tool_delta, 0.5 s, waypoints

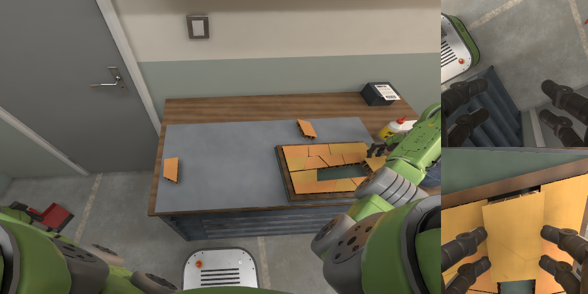R 608 623 342, 0 100 0, 12 0 -99, 54, tips 18 -35 147, 18 35 146, -18 35 146, -18 -35 146. L -534 598 101, 0 100 0, -90 0 44, 56, tips 18 36 147, 18 -36 146, -18 -36 147, -18 37 147. Base. Head -3 56. Camera 717, 0 83 56, 100 0 0

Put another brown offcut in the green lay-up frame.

R504501524500499499485t500510498i500486498m500486497r500513498 L500500500500500500501t500499500i500499500m500500500r500500500 B500500500
